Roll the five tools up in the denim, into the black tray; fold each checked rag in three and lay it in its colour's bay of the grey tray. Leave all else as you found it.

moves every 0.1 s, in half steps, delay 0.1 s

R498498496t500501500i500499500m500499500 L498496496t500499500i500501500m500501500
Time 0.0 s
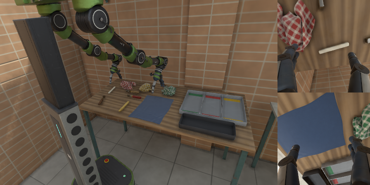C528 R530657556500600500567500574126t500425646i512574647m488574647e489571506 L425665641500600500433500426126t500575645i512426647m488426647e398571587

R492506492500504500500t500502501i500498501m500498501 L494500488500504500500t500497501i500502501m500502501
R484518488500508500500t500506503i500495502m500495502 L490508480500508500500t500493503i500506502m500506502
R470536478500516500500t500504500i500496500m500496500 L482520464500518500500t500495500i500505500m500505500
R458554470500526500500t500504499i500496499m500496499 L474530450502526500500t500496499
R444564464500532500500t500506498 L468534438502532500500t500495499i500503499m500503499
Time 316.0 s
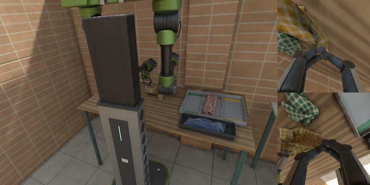C528 R550643563500600500553500415000t500500640i512502643m488505645e535611469 L510664594513597520401512505000t500504641i512494644m488494644e454606526

R488472504 L492434530506522502500
L494434530506520502500
R496492500 L494434530506520502500
R496490500 L494434530506520504500
R492482502 L494434530506520504500
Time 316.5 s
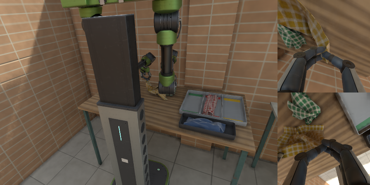C528 R548638564500600500553500415000t500500640i512502643m488505645e535611471 L509651600515597522403510520000t500504641i512494644m488494644e454606527

R484470508 L492434532506520504500
R476456512500502500500 L492436536506518502500
R470448518 L492436538506518502500
R466444520 L492440540504516504500
R464444524 L492442544504516504500
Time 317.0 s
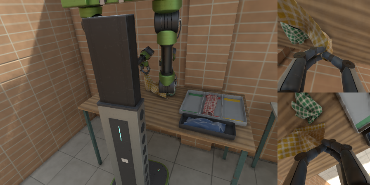C528 R545632566500600500552500415000t500500640i512502643m488505645e536611474 L508638607516596523406507533000t500504641i512494644m488494644e455605530

R462446528 L492444548502514504500
R462448532 L494450550502512504500m500514494
R462452534500502502500 L494452554500510504500
R462456536 L494456556500508504500
R462458538 L494458558500508504500
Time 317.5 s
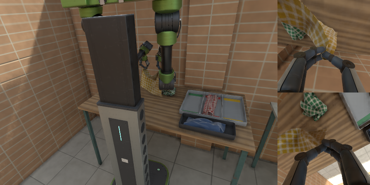C528 R538622571500600500552500414000t500500640i512502643m488505645e536610483 L506627617515596523409504542000t500504641i512494644m488494644e459602537

R464464534 L494458558500506504500
R468468532 L492460560498506506500
R470472528 L492460560498506504500
R472472528 L492460560498506504500
R472472528 L492462560498506504500
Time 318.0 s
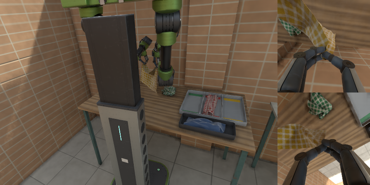C528 R531615579500600500551500414000t500500640i512502643m488505645e536608493 L505619629513597521411502546000t500504641i512494644m488494644e463597546

R474474528 L492462558498506504500
R474474528502502500500 L492462560498506504500
R474474528 L494460560498506504500
R474476524 L494462556498506504500
R476478522 L494466550
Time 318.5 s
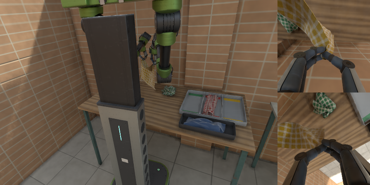C528 R526610585500600500551500414000t500500640i512502643m488505645e534605500 L504612641511598519413500550000t500504641i512494644m488494644e467589556

R480480518 L496472540500504504500
R484482514 L496476534
R488486510 L496480526500504502500
R490490506 L496484518
L498490510
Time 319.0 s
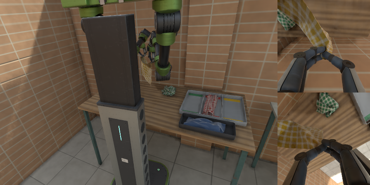C528 R522606589500600501550501414000t500500640i512502643m488505645e533603505 L503607650509598517415499552000t500504641i512494644m488494644e469583563

hold
hold
hold
R500498498
hold
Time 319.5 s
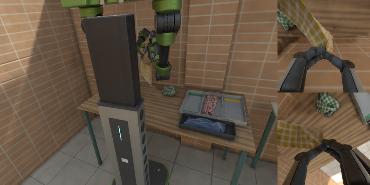C528 R522605589500600501550501414000t500500640i512502643m488505645e533603506 L503606652509598517415499553000t500504641i512494644m488494644e469582564

hold
hold
hold
hold
hold
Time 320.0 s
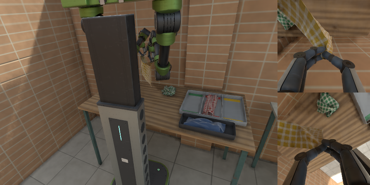C528 R522605590500600501550501414000t500500640i512502643m488505645e533603506 L503606652509598517415499553000t500504641i512494644m488494644e469582564

hold
hold
hold
hold
hold
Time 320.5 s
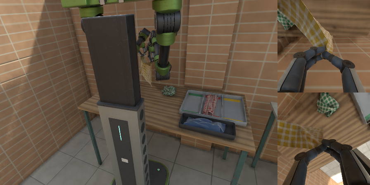C528 R522605590500600501550501414000t500500640i512502643m488505645e533603506 L503606652509598517415499553000t500504641i512494644m488494644e469582564

hold
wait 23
R500498494
R502498492 L498498498
R504498486
R504498482 L498498500
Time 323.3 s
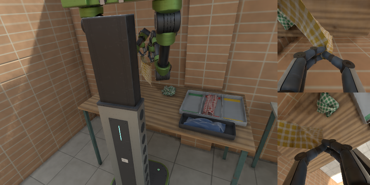C528 R522605589500600501550501414000t500500640i512502643m488505645e533603506 L503606652509598517415499553000t500504641i512494644m488494644e469582564

R506498478
R506500476 L498498500
R506500478498500498500 L498498500
R504500482
R504498486
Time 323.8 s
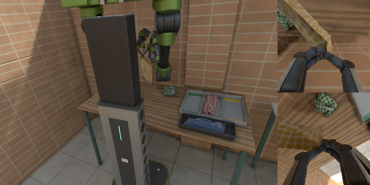C528 R523605585500600500551500414000t500500640i512502643m488505645e533604503 L503606652509598517415499553000t500504641i512494644m488494644e469582565

R502498488500500500500
hold
hold
hold
hold
hold
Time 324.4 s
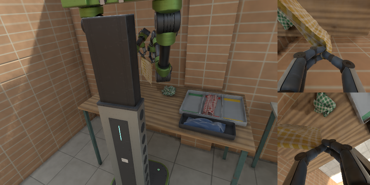C528 R524605584500600500550500414000t500500640i512502643m488504645e533604502 L503606652509598517415499553000t500504641i512494644m488494644e469582565

B500498497
B501491489
B503482478
L508498496500500502500 B504472466
B505464454
B505456444
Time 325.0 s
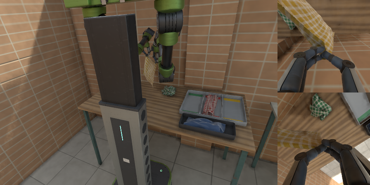C528 R535605580501600500545499411000t500500640i512502643m488504645e542604497 L519606649511598516418500558000t500504641i512494644m488494644e481581563

B505449435
B505444429
B506441424
B506438422
Ri500488494 B505437421
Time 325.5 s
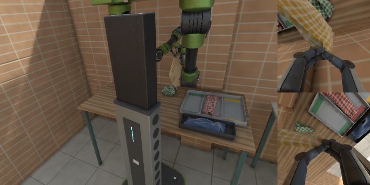C528 R588605552500600500522500403000t500500640i512502643m488504645e573604471 L588606624514598513435499576000t500504641i512494644m488494645e530581550

Rm500483491 B505438421
Rm500485492 B505441424
B506445430
B505451437
B505457445
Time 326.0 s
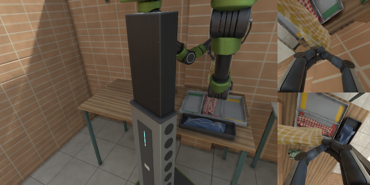C528 R638606506500600500494500400000t500500640i512503643m488504645e600604433 L658606575516598509458498591000t500504641i512494644m488494645e580581521

B504465455
B503474466
B502483478
B501492490
hold
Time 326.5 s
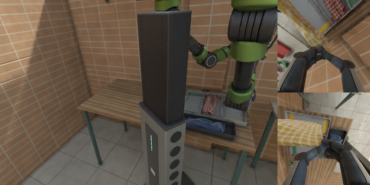C528 R657605475500600500479500402000t500500640i512503643m488504645e609604409 L688606540518598507473498596000t500504641i512494644m488494645e604581499

hold
hold
hold
hold
hold
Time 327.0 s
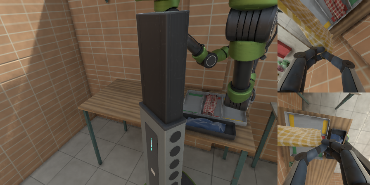C528 R657605476500600500479500402000t500500640i512503643m488504645e609604409 L688606541518598506473499596000t500504641i512494644m488494645e604581499

hold
hold
hold
hold
hold
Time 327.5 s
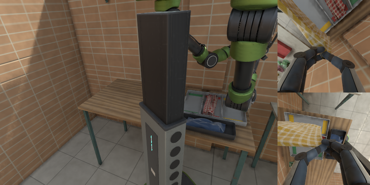C528 R658605476500600500479500402000t500500640i512503643m488504645e609604409 L688606540518598507473499596000t500504641i512494644m488494645e604581499

hold
hold
hold
hold
hold
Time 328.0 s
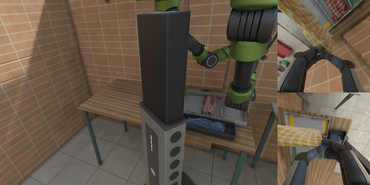C528 R657605476500600500479500402000t500500640i512503643m488504645e609604409 L688606540518598507473499596000t500504641i512494644m488494645e604581499

hold
hold
hold
hold
hold
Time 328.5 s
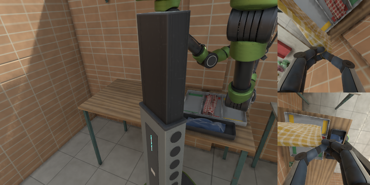C528 R657605476500600500479500402000t500500640i512503643m488504645e609604409 L688606540518598506473499596000t500504641i512494644m488494645e604581499

hold
hold
R502496496 L502498494
R508492492502500498500 L508496490
R516486486 L516496484
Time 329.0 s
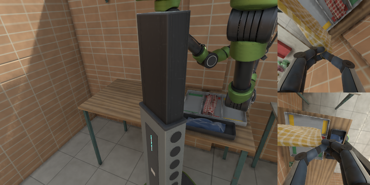C528 R658605476500600500479500402000t500500640i512503643m488504645e609604409 L688606540518598506473499596000t500504641i512494644m488494645e604581499

R522482480504500496500 L522496478
R526480476504500496500 L526496474502502500500
R526478476506500496500 L528494472
R526478476 L528494472
R526478476504500496500 L528494472
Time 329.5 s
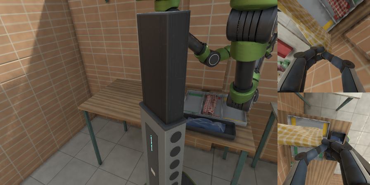C528 R663602472502600503479503402000t500500640i512503643m488504645e612604408 L694606536518598507474498596000t500504641i512495644m488494645e608578496

R524480478504500496500 L526494476
R520482482 L522496478500502502500
R516486484 L516498484
R512490488502500498500 L512496486
L504498492500500500500
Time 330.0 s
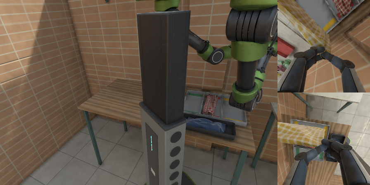C528 R667599468504600505479506402000t500500640i512503643m488504645e614603407 L698605532517598507474498597000t500504641i512495644m488494645e611574495

hold
L498498498
hold
hold
hold
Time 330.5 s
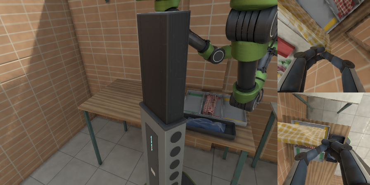C528 R668598468505600506479506402000t500500640i512503643m488504645e615603407 L699605531517598507474498597000t500504641i512495644m488494645e612573495

hold
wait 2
R496500500 L496502500
R496512500e502512502 L496512500e504510502
R498528498e502530502 L496528500e504526502
R498546498e502546500 L498546498e504542500
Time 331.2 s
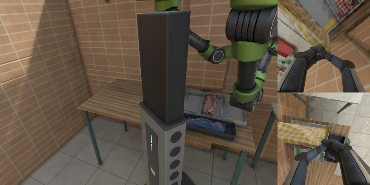C528 R668599468505600506479506402000t500500640i512503643m488504645e614604407 L699606531517598507474498597000t500504641i512495644m488494645e612574495

R498562498e498556498 L498562498e502552500
R498564500e498558498 L498564498e502554500
R498564500e498558498 L498564500e502554500
R498558500e500556500 L498558500e502552502
R498554500e502554500 L496554500e502552502
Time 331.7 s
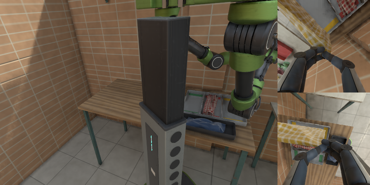C528 R668610468505600506479506402000t500500640i512503643m488504645e614614406 L699617531517598507474497597000t500504641i512495644m488494645e612584494

R498550498e504554502 L496550500e504550502
R498552498e502554502 L496552500e504552502
R498552498e502554502 L498552498e504552500
R498552500e504554502 L498550498e504550500
R498544500e508552506 L498542498e506548502
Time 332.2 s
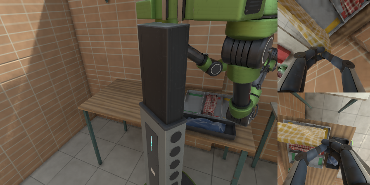C528 R668621468505600506479506402000t500500640i512503643m488504645e614625406 L699628531517598507474498597000t500504641i512495644m488494645e612595495

R496530500e508540506 L498528500e506536502
hold
hold
hold
L496500498
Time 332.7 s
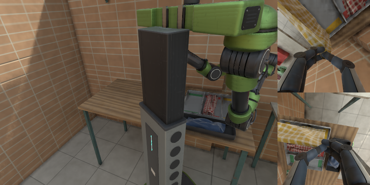C528 R668627468505600506479507402000t500500640i512503643m488504645e615632407 L700634531517598507474498597000t500504641i512495644m488494645e612602495

hold
hold
hold
hold
hold
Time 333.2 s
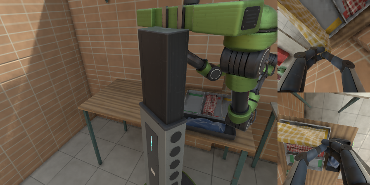C528 R668627468505600506479506402000t500500640i512503643m488504645e615632407 L699634531517598507474498597000t500504641i512495644m488494645e612602495

hold
hold
R496502502498502502500 L496504502500500502500
R494508504 L494510506498500504500
R488516508496502504500 L488518510498500508500
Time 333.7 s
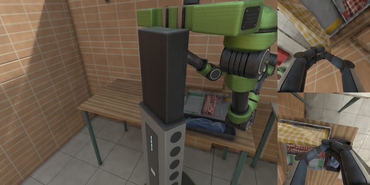C528 R668627468505600505479506402000t500500640i512503643m488504645e615632407 L699634531517598507474497597000t500504641i512495644m488494645e612602495

R482524512496500504500 L482524512496500508500
R476528514496500504500 L476530514496500508500
R474530514 L472530514
R472530514498500502500 L472530516498500504500
R472530514 L470528514
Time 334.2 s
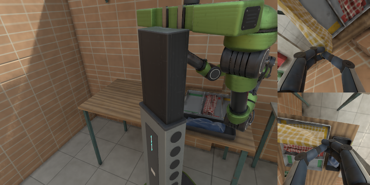C528 R665632470502600503478503402000t500500640i512503643m488504645e612633407 L696639533512599505474498597000t500504641i512495644m488494645e611603496

R470530514 L470530514
R470530514498500500500 L470528514498502502500
R470530512 L470530512
R470530514 L470528512498500504500
R470530512 L470528512
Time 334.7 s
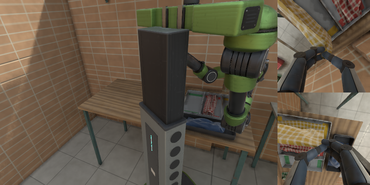C528 R660638473501600502478502402000t500500640i512503643m488504645e608635405 L691645536510599504475499597000t500504641i512495644m488494645e607608497

R470528514500500502500 L470528512
R470530512498500502500 L470530512498500502500
R470530512 L470530512
R472526512 L474526512498500502500
R476522510 L476524510
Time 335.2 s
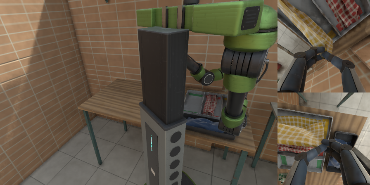C528 R654644476500600500478500402000t500500640i512503643m488504645e604636403 L685651539509600503474500597000t500504641i512495644m488494645e603612498

R482518508 L480518508500500502500
R486514504 L486512506
R492508502 L490506502500502502500
L494504500
hold
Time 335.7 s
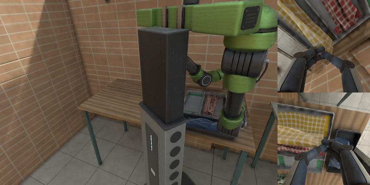C528 R651648477500600500478500402000t500500640i512503643m488504645e601637402 L682655541507600502474500597000t500504641i512495644m488494645e600614499

L498500498500500500500
hold
hold
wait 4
R502502496 L502500498
R508508492 L508506494500500498500
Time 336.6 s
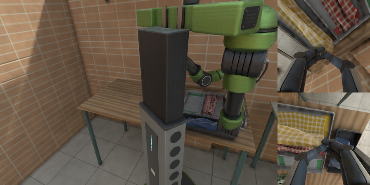C528 R650648477500600500478500402000t500500640i512503643m488504645e601637402 L682656541507600502475500597000t500504641i512495644m488494645e600614499

R518514488 L516512490502500496500
R526520484 L522518486
R532522482 L526522484502500496500
R532524480 L528524484502500494500
R532526480 L528524484
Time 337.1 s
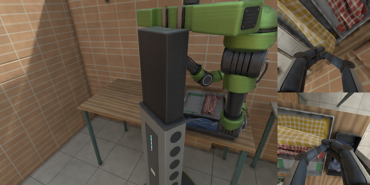C528 R655651475500600500478500402000t500500640i512503643m488504645e602637401 L686659539509600503475499597000t500504641i512495644m488494645e601613498

R530526482 L528524484502500494500
R530528482 L528526484
R530528482 L526528484502500494500
R530530484 L526530486
R528530486 L524532486502500494500
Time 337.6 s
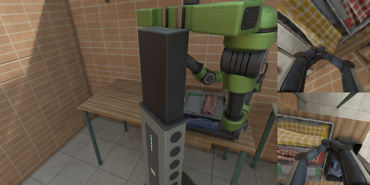C528 R662657472500600500478500402000t500500640i512503643m488504645e602637399 L692664536512599504475499597000t500504641i512495644m488494645e605610497

R526532486 L522532486
R526532484 L522530486502500494500
R522528486 L520528488
R520524488 L516524488
R516518490 L512518492500500496500
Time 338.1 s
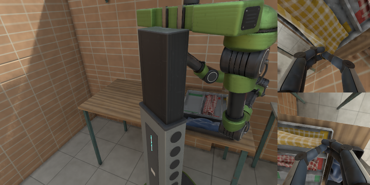C528 R667663469500600500478500402000t500500640i512503643m488504645e603638398 L697671533515599505474499597000t500504641i512495644m488494645e608607496

R512514492 L508512494
hold
hold
L498500500
hold
hold
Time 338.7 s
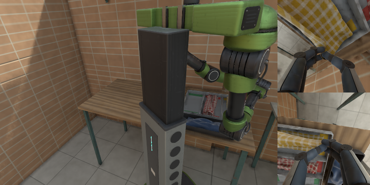C528 R669666468500600500478500402000t500500640i512503643m488504645e603638397 L698673532516599505474499597000t500504641i512495644m488494645e610605495

hold
hold
hold
L496496500
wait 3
R496504502498500500500 L496502500
R494510502 L494508502
R490518506496500502500 L490516504
R486524508 L486520506500500502500
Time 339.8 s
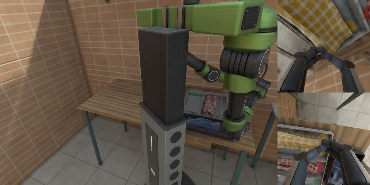C528 R669666468500600500478500402000t500500640i512503643m488504645e603638397 L698674533516599505474499597000t500504641i512495644m488494645e610605495

R482526512496500502500 L482522508
R478526514494500502500 L478520510500500504500
R476522514494500502500 L478516512
R474520514494500502500 L480512512
R472520516494500502500 L482508510498500502500
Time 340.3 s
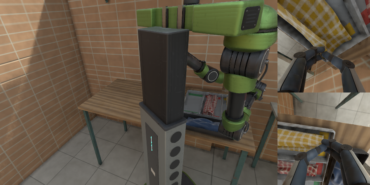C528 R666671470499600496478496403000t500500640i512503643m488504645e602638398 L695678534515599505474499597000t500504641i512495644m488494645e608606496

R472520516492500502500 L482506508
R472520516 L480506510498500504500
R472520516492500500500 L478510512
R472522516494500502500 L476512514500500506500
R474522514494500502500 L474514514500500506500
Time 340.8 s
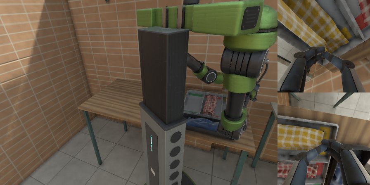C528 R661676473498600492478491403000t500500640i512503643m488504645e601638399 L692680537513599504474499597000t500504641i512495644m488494645e606608497

R474522514494500502500 L474514514500500506500
R474520516494500502500 L476514514498500506500
R474520516494500500500 L478512512498500506500
R474520516494500500500 L480510512498502506500
R474518514494500500500 L482508510
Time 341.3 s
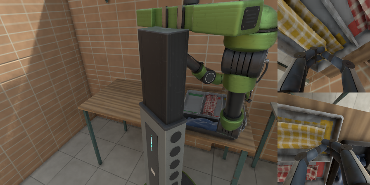C528 R656680477496599487478486403000t500500640i512503643m488504645e601637401 L687683540509600503474499597000t500504641i512495644m488494645e605609499

R478516512494500502500 L484506508500500504500
R482512508 L486506506
R486508506 L490504504500500504500
R492504504498500500500
hold
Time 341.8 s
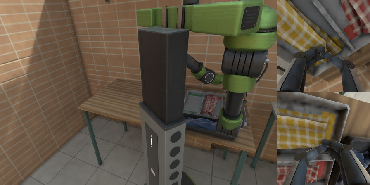C528 R652683479496599483478483404000t500500640i512503643m488504645e600637402 L685685541506600503474499597000t500504641i512495644m488494645e605610500

hold
hold
R500504498498500502500 L496502500t500488494i500511495m500513494
R502508496494500504500 L496504502t500490495i500509496m500510495
Rt500507496i500493497m500491495 L496504504t500495498i500505498m500506497
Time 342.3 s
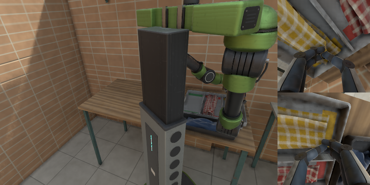C528 R652684479495598482479481404000t500500640i512503643m488504645e601637403 L684686542505600503475499597000t500504641i512494644m488493645e605609500

Rt500495502i500503501m500501499 L496502504t500505502i500496501m500498500
Rt500486505i500510503m500509502 L496500504t500514504i500489502m500490501
R498498498t500485505 L496498504t500513505i500491503m500491502
R498496500t500485504i500511502m500511502 L496494506t500516503i500487502m500487502
R498494500t500493502i500506501m500506501 L496492506t500507501i500494501m500494501
